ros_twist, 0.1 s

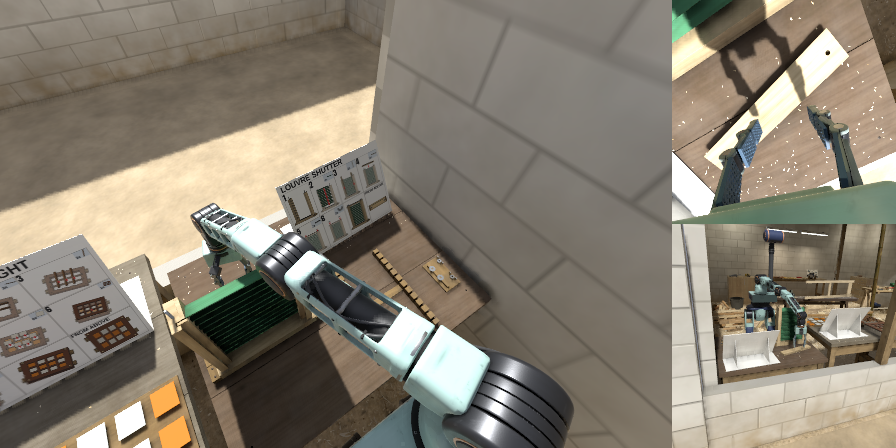R 658 205 65, -8 5 -100, 24 97 3, 76. Base. Camera 112 182 948, 50 -34 -79, -54 -84 1

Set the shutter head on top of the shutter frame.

twist: {linear: {x: -0.008, y: 0.005, z: -0.001}, angular: {x: -0.03, y: -0.02, z: -0.62}}
gripper: {position: 0.076}
cmd_vel: {linear: {x: 0.000, y: 0.000}, angular: {z: 0.00}}
